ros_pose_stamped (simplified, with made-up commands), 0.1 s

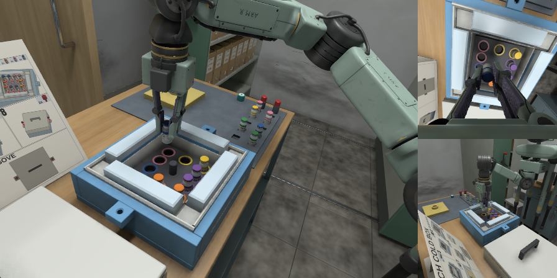R 741 83 961, -1 0 -100, -98 -22 1, 20. Base. Camera 488 452 1260, 31 -75 -58, -87 -47 13
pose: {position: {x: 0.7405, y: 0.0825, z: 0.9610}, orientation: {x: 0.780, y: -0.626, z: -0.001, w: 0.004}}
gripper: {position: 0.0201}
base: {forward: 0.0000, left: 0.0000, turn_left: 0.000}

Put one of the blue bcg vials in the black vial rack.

pose: {position: {x: 0.7552, y: 0.1299, z: 0.9341}, orientation: {x: 0.720, y: -0.694, z: 0.000, w: -0.001}}
gripper: {position: 0.0143}
base: {forward: 0.0001, left: 0.0000, turn_left: 0.000}
